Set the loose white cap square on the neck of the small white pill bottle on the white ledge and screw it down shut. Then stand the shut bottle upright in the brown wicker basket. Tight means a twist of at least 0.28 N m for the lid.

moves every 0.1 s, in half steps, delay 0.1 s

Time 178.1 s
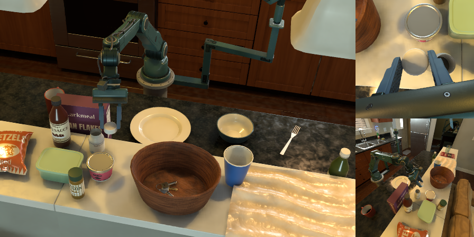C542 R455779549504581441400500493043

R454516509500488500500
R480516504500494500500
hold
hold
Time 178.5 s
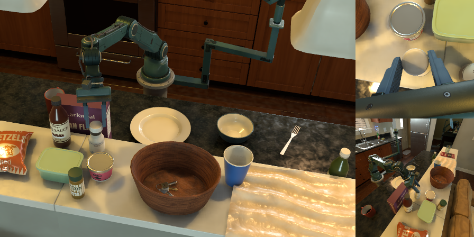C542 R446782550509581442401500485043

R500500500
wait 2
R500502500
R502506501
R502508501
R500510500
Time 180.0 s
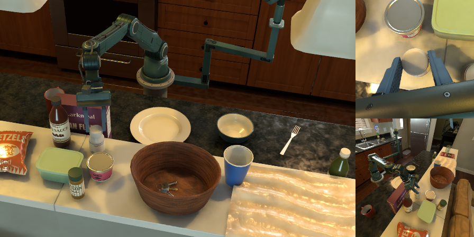C542 R446786551508581441401500485043

hold
hold
hold
hold
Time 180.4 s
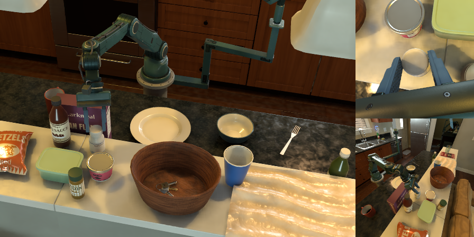C542 R446786551509581442401500485043

hold
R500506500
R500510500500502500500
R498514499500506500500
R498516499503514499500
R498516499503524499500
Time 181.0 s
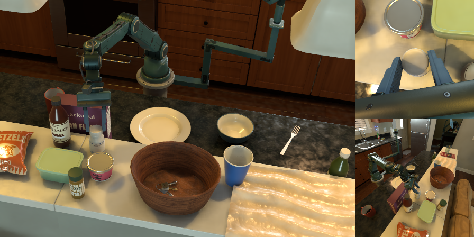C542 R446786551506580441401500489043

R498516499503532499500
R498516499503536499500
R498516499503538499500
R497516501503540499500
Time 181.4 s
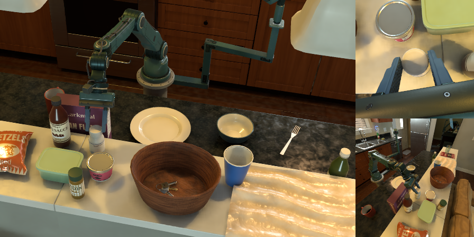C542 R446786550491580441401500515043

R499516502503540499500
R499516502503540499500
R497516501503538499500
R497516501504538497500
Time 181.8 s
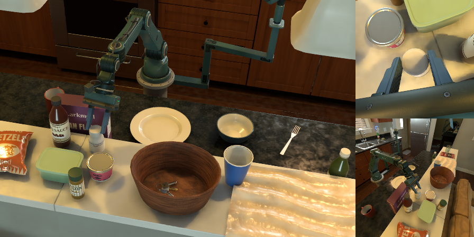C542 R446786551478580444407500537043

R497516501504538497500
R500516500503540499500
R499516502503538499500
R499516502503530499500
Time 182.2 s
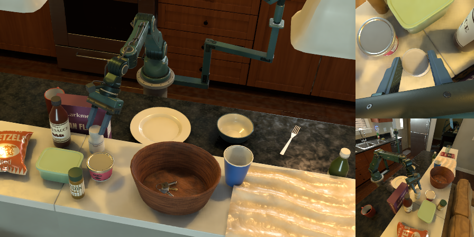C542 R445786551465580452419500559043

R499514502501522498500
R502504501
R502494501
R503480499
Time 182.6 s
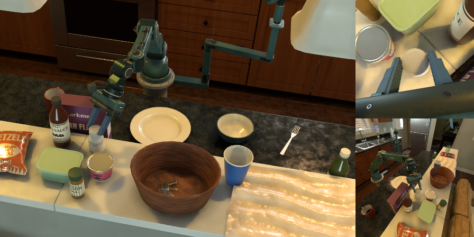C542 R445786551461581456425500566043

R498466499
R500474500
hold
hold
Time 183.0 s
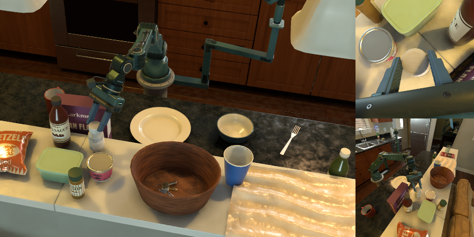C542 R445782551461581456425500566043

hold
R521498508500494500500
R543498516500484500500
R574498526500472500500
R590500534501466498500
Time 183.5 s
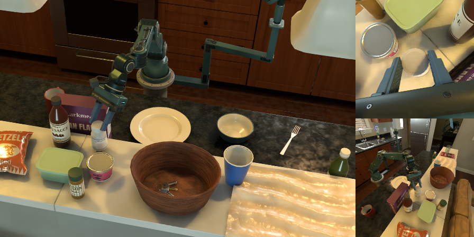C542 R450782553464581453421500561043

R606500539501462498500
R607500541500460500500
R611500541500458500500
R611500541500456500500
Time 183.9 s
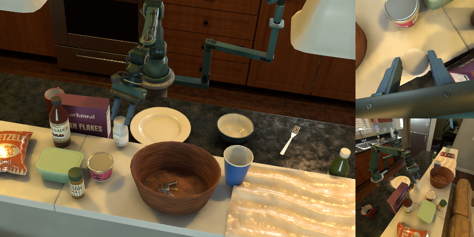C542 R471782560477581446408500539043

R611500541503458499500
R611500541501458498500
R611500541501458498500
R611504541500458500500
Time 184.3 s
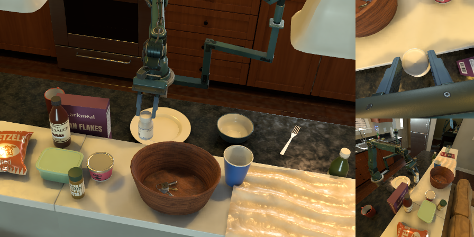C542 R492782568494581442401500511043

R608518542502460501500
R598538540500464500500
R570570531500474500500
R541598521500486500500
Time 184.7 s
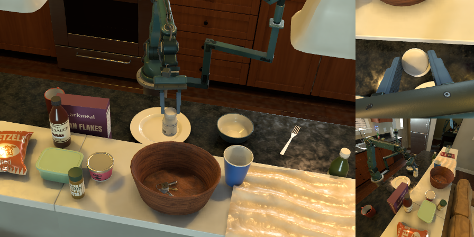C542 R513787576508581442401500485043

R518616513
R510618511
R506614510
R506606510
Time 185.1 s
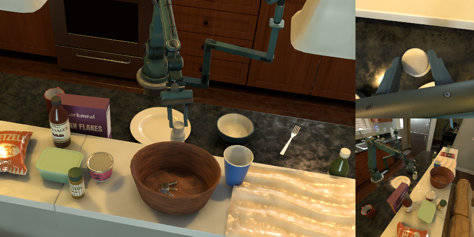C542 R517809579510581442402500482043

R506582507
R505558504
R501534503
R502524501
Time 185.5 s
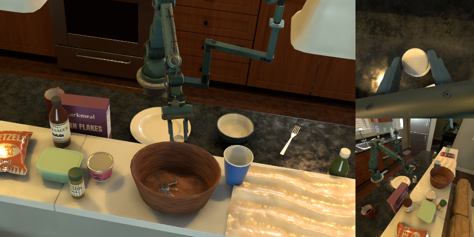C542 R518824580510581442402500482043

R500514500
hold
hold
R500500500500500500500
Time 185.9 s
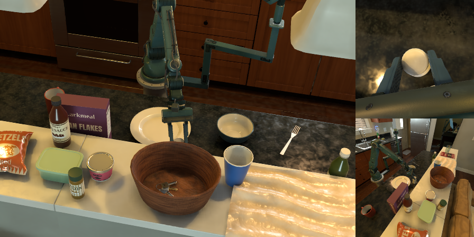C542 R518826580510581442402500482043

hold
hold
hold
R500500500500500500519
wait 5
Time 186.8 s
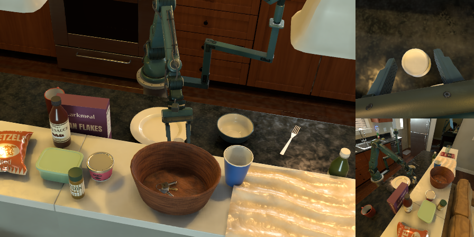C542 R518826580510581442402500482062

R500500500502498501500
R500502500504490500500
R500504500507478499500
R499502502513462501500
R501498503521446508500
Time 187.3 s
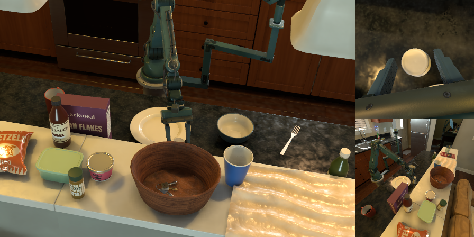C542 R518827580518583448405500468062

R501498503527428517500
R501498503533416524500
R500498504535410534500
R498496504532408539500
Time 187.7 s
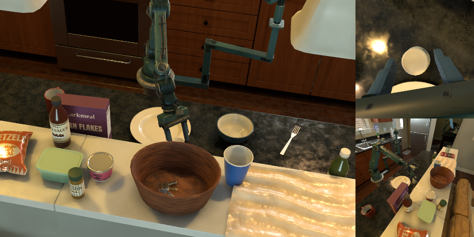C542 R518826580525593474429499430062

R498496504524414538500
R496496503515424534500
R498498504509432528500
R499498502503426521500
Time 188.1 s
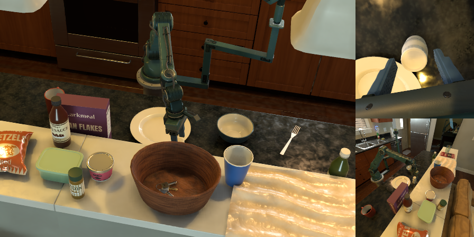C542 R518825581508600498478500402062

R500498500500416513500
R500494500499406506500
R500494500500402504500
R499494502499400502500
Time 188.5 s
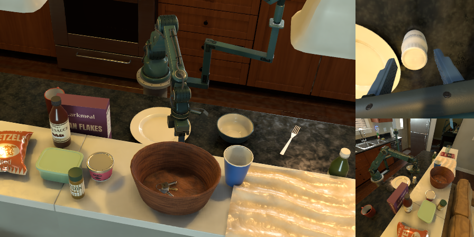C542 R518824581500600500535500406062

R500496500500400500500
R500496500500410500500
R500496500500424500500
R500496500500444500500
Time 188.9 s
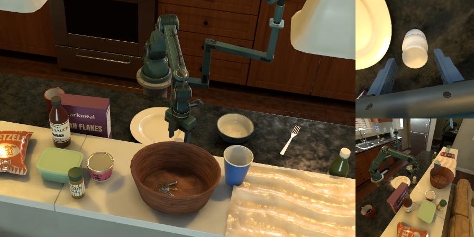C542 R518824581499600500584501445062

R500498500500462500500
R500500500500480500500
hold
hold
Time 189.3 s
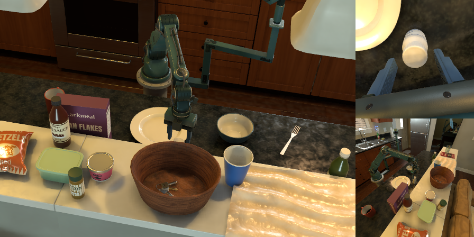C542 R518823581499600500594501466062

hold
R500500500500500500460
R500500500500500500460
R500500500500500500460
R500500500500500500460
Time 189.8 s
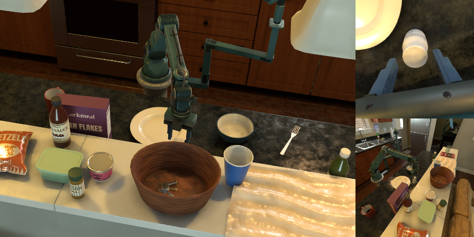C542 R518823581499600500594501466036

hold
hold
hold
R502502501
R502508501
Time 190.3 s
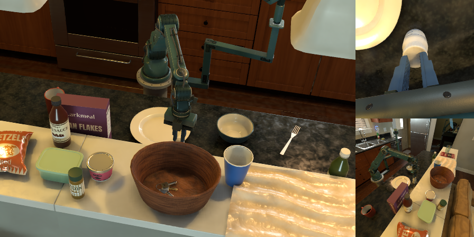C542 R518823581499600500594501466018

R501516503
R501522503502504501500
R499524502502518501500
R499530502504538502500
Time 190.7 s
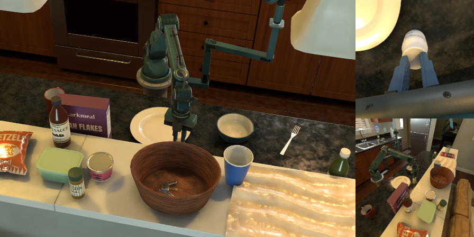C542 R518824581499600500593501463018

R498530504502566501500
R500530504504590502500
R498530504502604501500
R498530504504606502500
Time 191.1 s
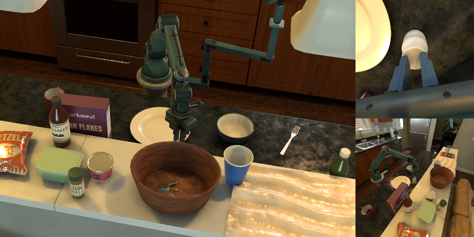C542 R518824581499600500561500421018

R498530504504608502500
R500530504504608502500
R500530504502608501500
R500530504502606501500
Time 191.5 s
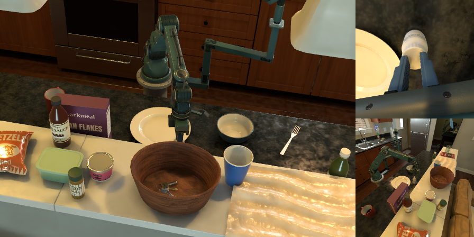C542 R518825581499600500494500400018

R500530504504588500500
R500530504504564500500
R499530506504544500500
R499530506504536502500
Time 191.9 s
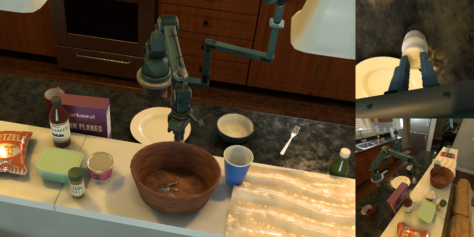C542 R518825581500600500448500414018

R499530506504534502500
R500530504504536500500
R500530504504542500500
R500530504504564500500
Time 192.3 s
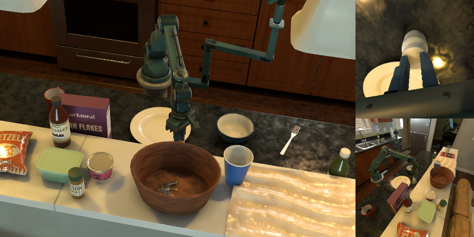C542 R518825581500600500429500429018

R499530506504586502500
R499530506504602502500
R500530504504606500500
R500530504504606500500
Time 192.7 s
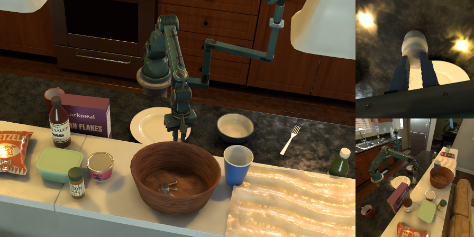C542 R518825581500600500400500493018

R502530505504604500500
R502530505504590502500
R502530505502568501500
R502530505503538499500
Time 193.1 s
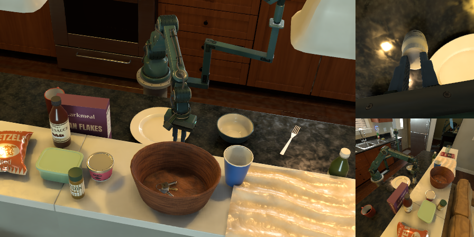C542 R518825581500600500410500543018

hold
R500530504504504500500
hold
hold
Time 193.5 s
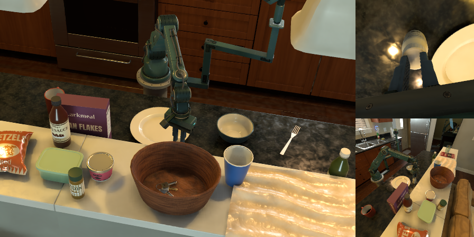C542 R518825581500600500413500549018

R502532505503510499500
R502536505504520500500
R502538505504526500500
R502538505504528500500
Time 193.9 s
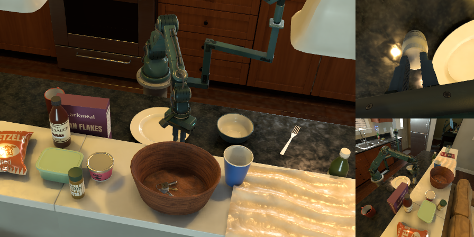C542 R518825581500600500418500558018

R502540505504528500500
R502540505504528500500
R502540505504526500500
R502540505503526499500
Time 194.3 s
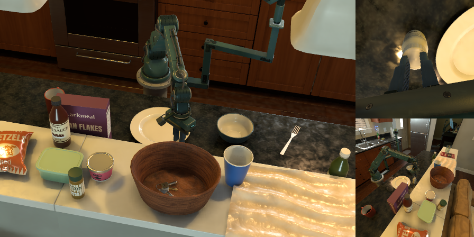C542 R518825581500600500430500572018

R502540505503526499500
R502538505504528497500
R502538505505528498500
R502538505504528500500
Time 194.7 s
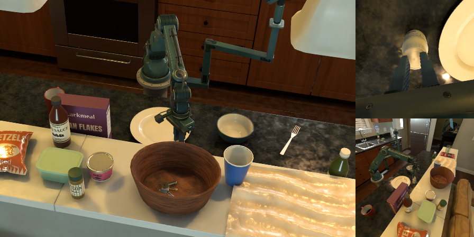C542 R518825581501600500445500584018

R500540504504522500500
R500540504503516499500
R500538504503512499500
R500538504503510499500
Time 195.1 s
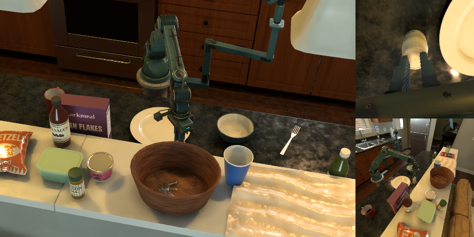C542 R518825581501600500453501588018

R500538504504510500500
R500538504504512500500
R500538504504512500500
R500538504503512499500
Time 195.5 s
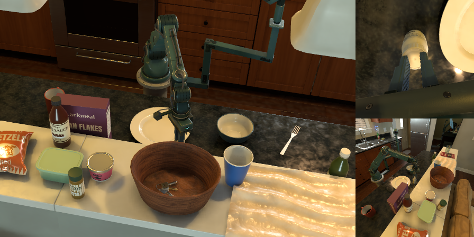C542 R518825581501600500458501591018

R500538504503510499500
R500538504504510500500
R500538504504512500500
R500538504504512500500
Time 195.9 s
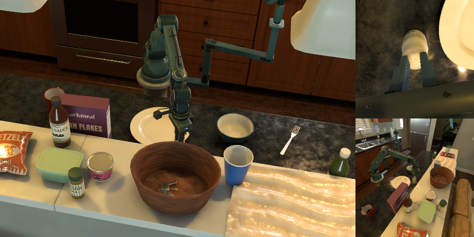C542 R518825581501600500464501593018

hold
hold
hold
R500540504503512499500
R500540504503522499500
